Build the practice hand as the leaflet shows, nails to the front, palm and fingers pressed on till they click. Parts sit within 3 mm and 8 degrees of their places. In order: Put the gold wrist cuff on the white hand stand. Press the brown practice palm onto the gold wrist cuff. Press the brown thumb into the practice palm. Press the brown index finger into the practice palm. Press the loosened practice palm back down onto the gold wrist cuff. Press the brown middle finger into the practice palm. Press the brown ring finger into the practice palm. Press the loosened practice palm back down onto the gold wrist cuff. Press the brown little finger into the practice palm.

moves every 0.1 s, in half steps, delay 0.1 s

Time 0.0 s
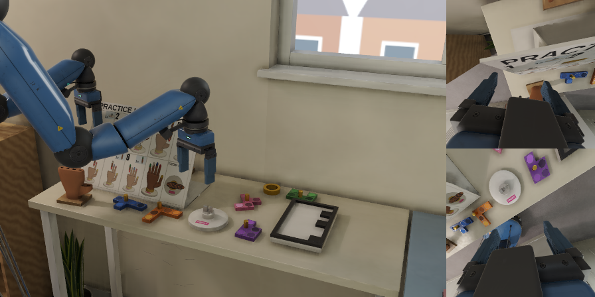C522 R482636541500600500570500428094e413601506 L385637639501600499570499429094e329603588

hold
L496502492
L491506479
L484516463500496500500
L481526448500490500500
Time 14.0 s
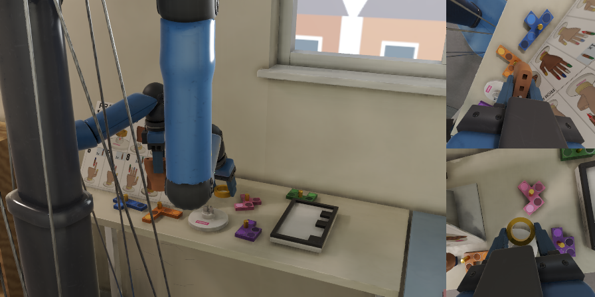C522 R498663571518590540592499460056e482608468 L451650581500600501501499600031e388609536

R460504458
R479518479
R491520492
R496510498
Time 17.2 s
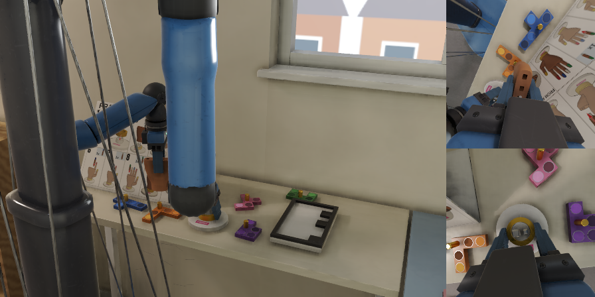C522 R488677563517590541592500460056e484607461 L451650581500600501501499600031e388609536

R499500498500500500518
R499498498
hold
hold
hold
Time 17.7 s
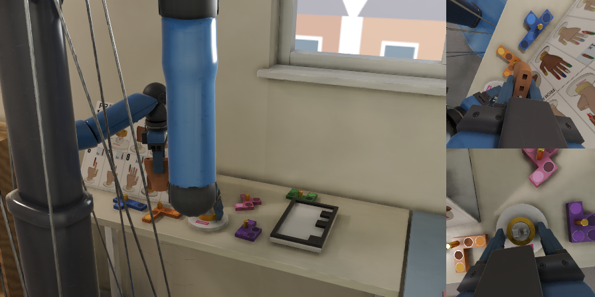C522 R488677563517590541592500460074e484607461 L451650581500600501501499600031e388609536

hold
hold
hold
R500486500
R500468500
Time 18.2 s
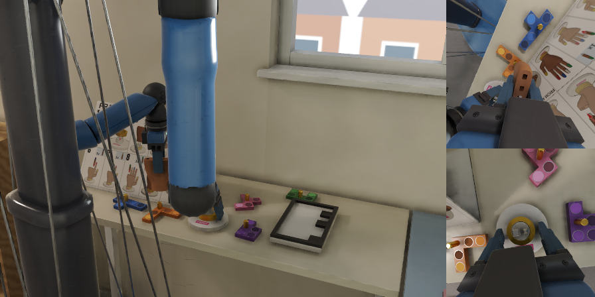C522 R488677562517590541592500460074e484607461 L451650581500600501501499600031e388609536

R500452500
R505444496 L502498499
R525452486496504501500 L512498493500504500500
R548464474490508503500 L528498484500508500500
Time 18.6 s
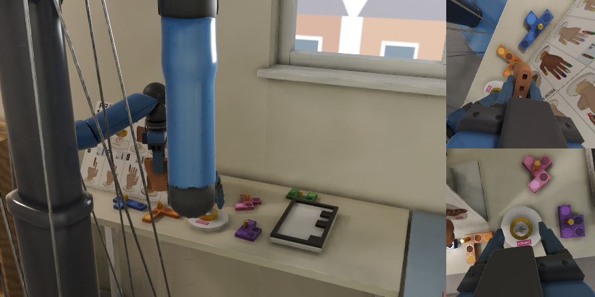C522 R489666562517590541592500460074e484606459 L451650581500600501501499600031e388609536

R571470461486510505500 L550496477500514500500
R586472452485512507500 L573494470500520500500
R591474448483516508500 L584492461500524500500
R594478448482516509500 L590490456499526498500
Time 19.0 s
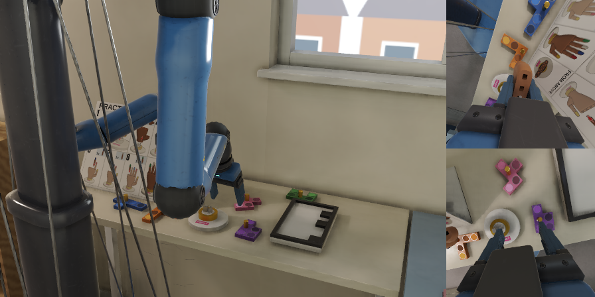C522 R506659552516594529588500452074e478606457 L464650575500600501514499599031e393609539

R595480450482516509500 L590492456499526498500
R596482447480516510500 L586496457499526498500
R594488446481516512500 L570500464499522498500
R593494447481516512500 L552502473499516498500
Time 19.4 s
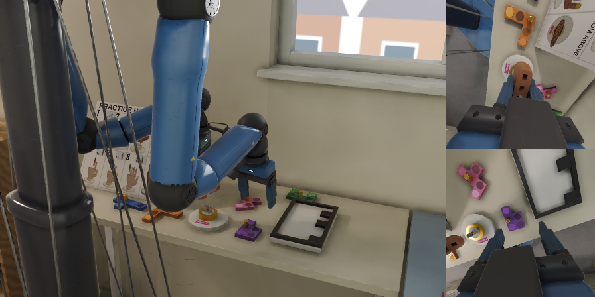C522 R526655540510598515582501442074e473607466 L483649565500600501533499594031e407608543

R586494452482516509500 L528512484500508500500
R575494460484514509500 L511522494500504500500
R557496472488510507500 L503516498
R537496482491506504500
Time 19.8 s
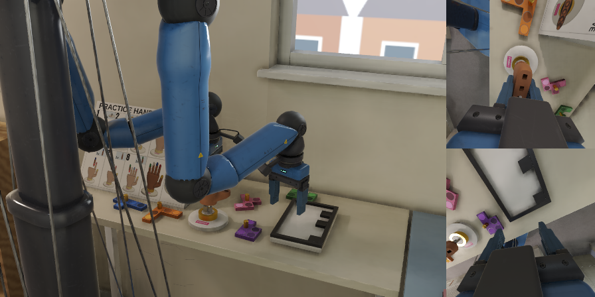C522 R544654530502600503575501434074e480609478 L488652562500600501539499592031e412607544

R518498491496504501500
hold
hold
hold
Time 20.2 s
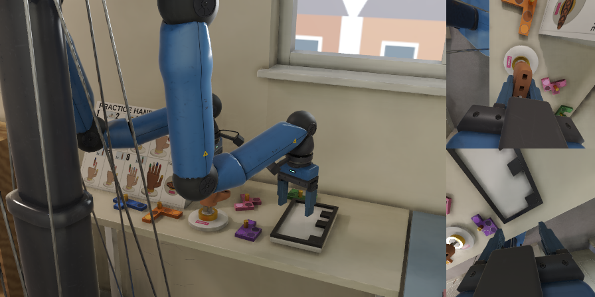C522 R547654528501600501573500432074e484609481 L488652562500600501539499592031e412607544

hold
L498504501500498500500
L498510501500496500500
L498510501500496500500
L500508500
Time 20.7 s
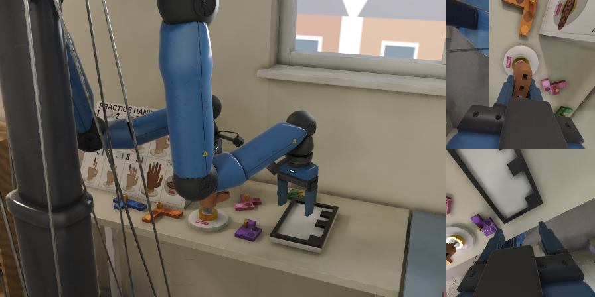C522 R547654529501600500573500432074e484609481 L488654562500600501537499593031e412607544

L500508500
L500506500
L500504500
hold
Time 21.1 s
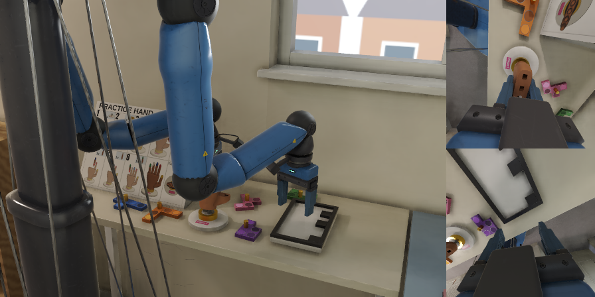C522 R547654529501600501573500432074e484609481 L488656562500600500537499593031e412607544

hold
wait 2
L500502500
L500508500
L500510500
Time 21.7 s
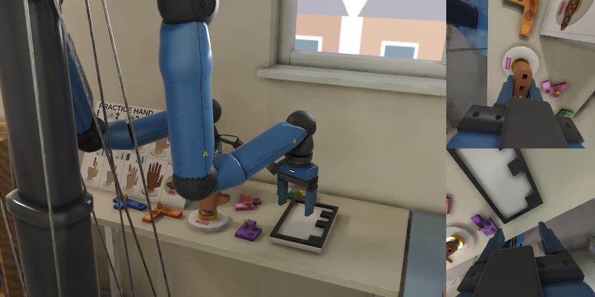C522 R547654529501600501573500432074e484609481 L488656562500600500537499593031e412607544

L500510500
L499510498
L499510498
L499508498
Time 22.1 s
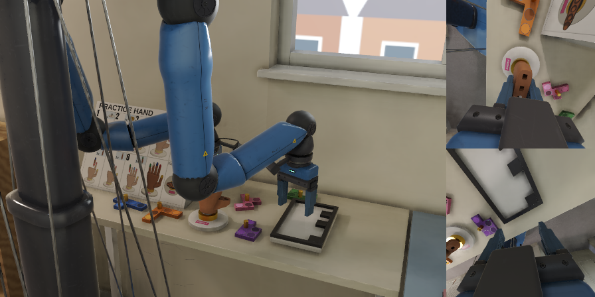C522 R547654529501600501573500432074e484609481 L488659562500600501537499593031e411607543

L500510500
hold
hold
hold
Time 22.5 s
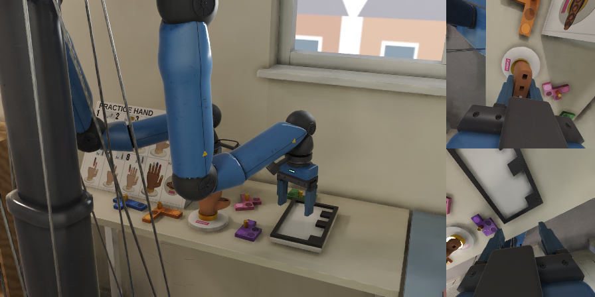C522 R547654528501600501573500432074e484609481 L488659562500600501537499593031e411607544

L497510500500500500517
L498508501
hold
hold
hold
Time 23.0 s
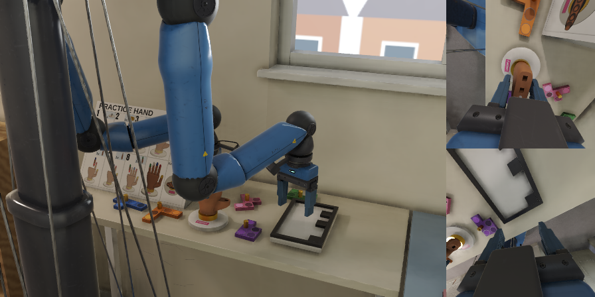C522 R547654528501600501573500432074e484609481 L488661562500600501537499593048e411607543

hold
hold
hold
hold
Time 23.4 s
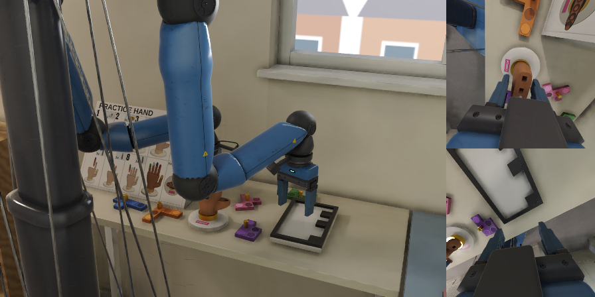C522 R547654529501600501573500432074e484609481 L488661562500600501537499593048e411607543

R500494500 L500494500
R500482500e501482502 L500482500e499482498
R500466500e501464502 L500466500e499464498
R500458500e501456502 L499458498e500458500
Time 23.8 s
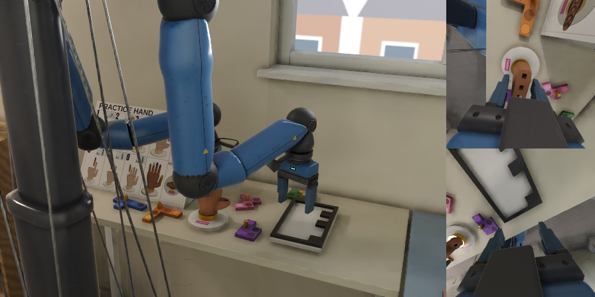C522 R548651529501600500573500432074e484608481 L488657562500600501537499593048e411605543

R499460498e500460500 L499460498e500460500
R499470498e500466500 L500470500e500468500
R500486500e500484500 Le500484500
L500498500
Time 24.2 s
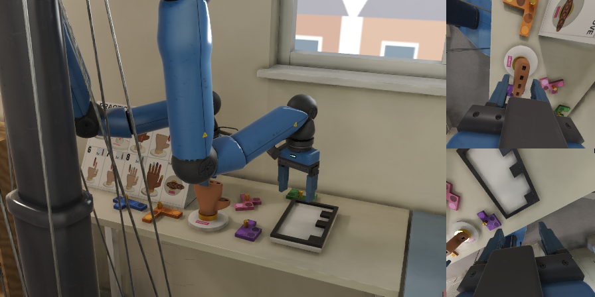C522 R547643528501600501573500432074e484599481 L488650562500600501537499593048e411597543

hold
hold
hold
R502490499 L502488509
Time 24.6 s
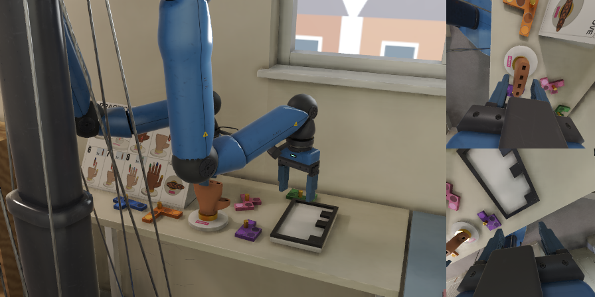C522 R548643529501600500573500432074e484599481 L488650562500600501537499593048e411596543

R506484498500502500500 L506480521
R516492498500504500500 L517484542
R522502496500506500500 L527490565501502502500
R516504498 L537490585502502503500
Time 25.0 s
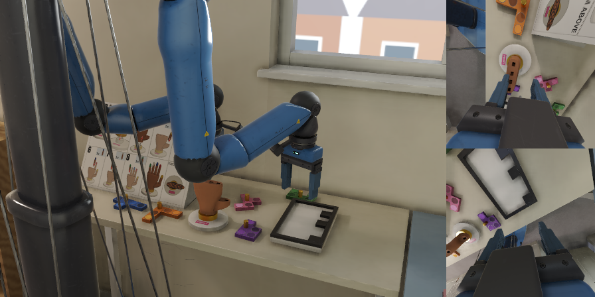C522 R550641528501600501572500430074e485598482 L491647569500600501537499593048e414596545

R506502501498502501500 L541488597501500504500
R500500500 L541486600501500504500
L542486598502502503500
L542486598504502502500
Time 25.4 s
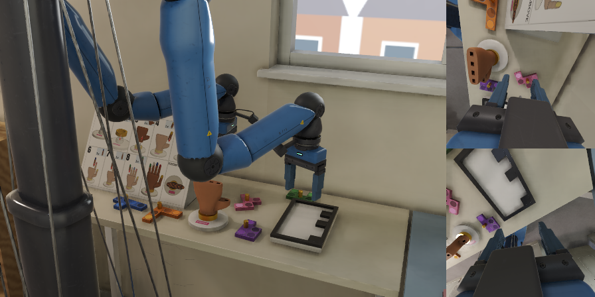C522 R551642528500600500571500429074e487598483 L500645590497600501538500593048e428590555

L539488601504502502490
L527490605502502503500
L510494606
L474502598
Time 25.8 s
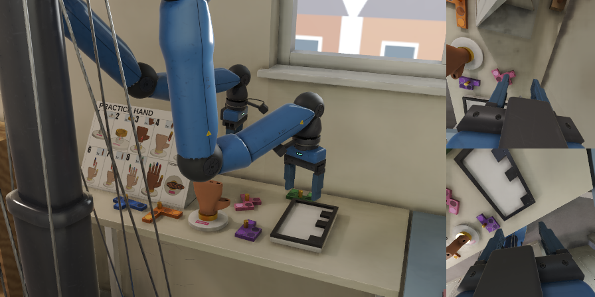C522 R551642528501600500571500429074e487598483 L508642613494600503539500592048e442577569

L440510583
L417516569
L407516559
L403516551
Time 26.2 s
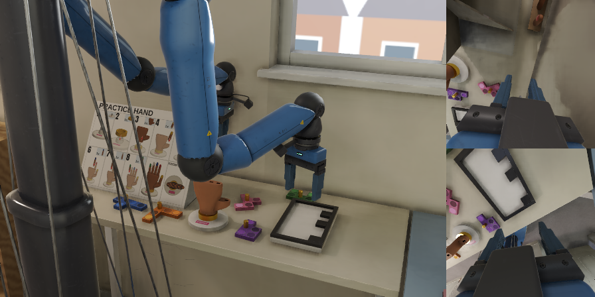C522 R551642528500600500571500429074e487598483 L494645632495600503539499592038e439575578

L401512548
L398508545
L397506543
L394504543
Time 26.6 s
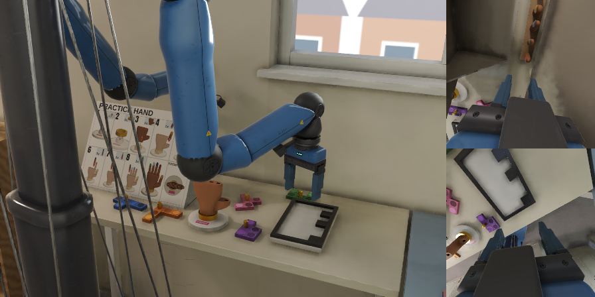C522 R551642528500600500571500429074e487598483 L472647642495600503539499592038e426582579

L395504540
L399510539
L409520539
L432540539
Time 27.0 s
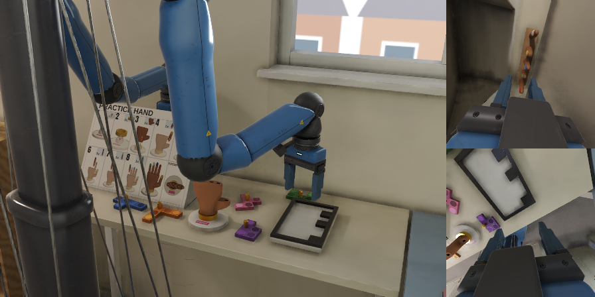C522 R551642528501600500571500429074e487598483 L449649652495600503539499592038e415585580

L455554534501500502500
L477550523
L491538512501500502500
L498518504
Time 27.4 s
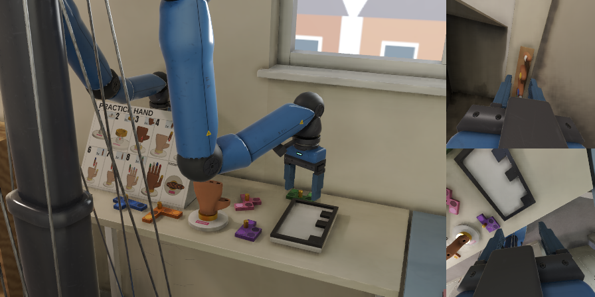C522 R551642528501600500571500429074e487598483 L440660658495600503539499592038e412583585

hold
hold
hold
L500500500
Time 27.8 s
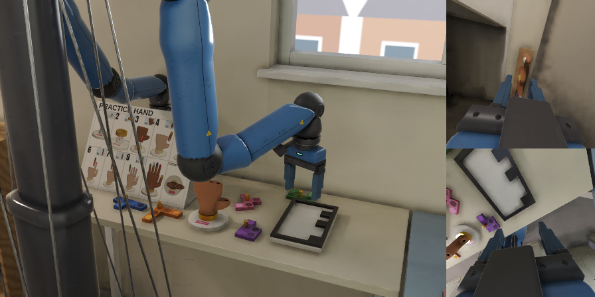C522 R551642528501600500571500429074e487598483 L440661659494600504539499592038e413582586

L502506503
L503514508
L503526508
L504542505
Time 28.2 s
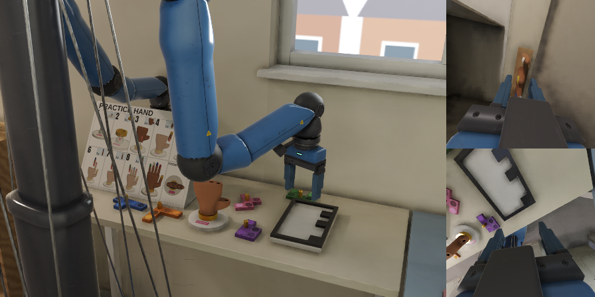C522 R551642528501600500571500429074e487598483 L440664660494600503539499592038e413581588

L501544502
L501532502
L501518502
L500508500
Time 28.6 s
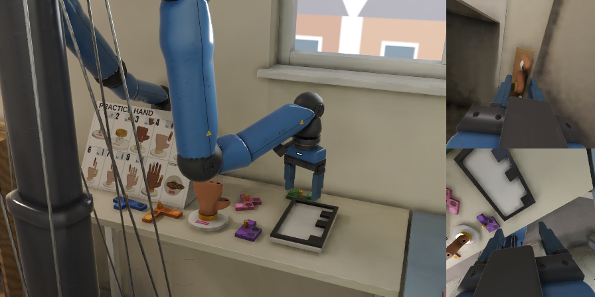C522 R551642528501600500571500429074e487598483 L441672660494600503539499592038e416576594

hold
hold
hold
hold
L500498500500502500462
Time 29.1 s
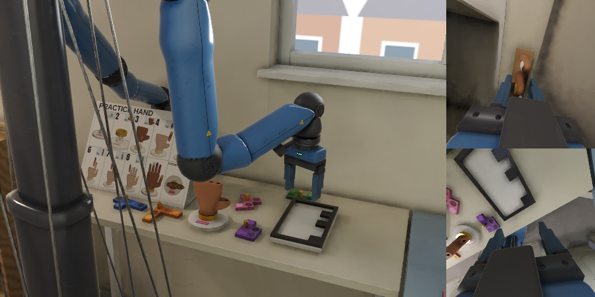C522 R551642528501600500571500429074e487598483 L441673660494600504539499592038e417575595

hold
hold
hold
hold
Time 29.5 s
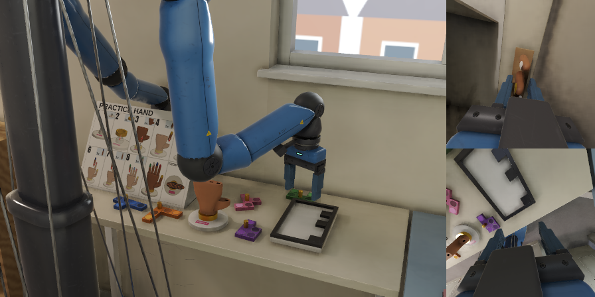C522 R551642528500600500571500429074e487598483 L441673660494600504540499592027e416575595

hold
L500498500
L500486500
L500470497
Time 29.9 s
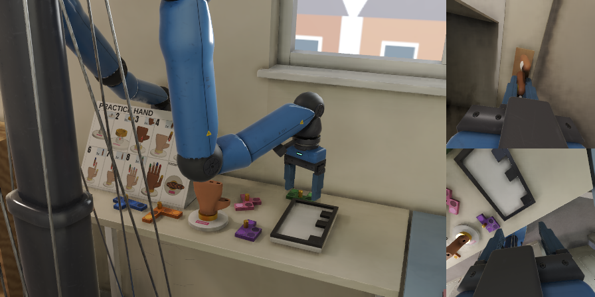C522 R551642528501600500571500429074e487598483 L441673660494600504540499592017e416575594

L499456496
L501444494
L502422489
L504402482
